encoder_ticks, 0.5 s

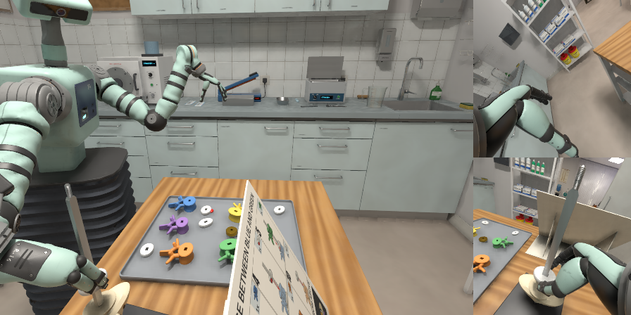R joints 2 49 72 82 112 -129 38, 268 -672 1010, 22 43 -87, 89 -45 0, 16, tips 13 19 105, 13 58 106, 5 37 56. L joints 65 -15 25 108 42 -159 54, 535 167 1109, 0 0 -100, -100 0 0, 81, tips 13 10 103, 18 -89 104, 3 -90 105. Torso joints 270. Base. Camera 417 -988 1305, 17 91 -37, 98 -19 -1
2066,2610,2870,2976,3320,583,2481,16,13,19,105,13,58,106,5,37,56,2787,1879,2336,3274,2523,236,2658,81,13,10,103,18,-89,104,3,-90,105,270,0,0,2048

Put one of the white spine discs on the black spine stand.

2071,2594,2872,2970,3301,592,2455,1,13,25,104,13,52,105,5,37,57,2787,1878,2336,3274,2523,236,2658,81,13,10,103,18,-89,104,3,-90,105,270,0,0,2048
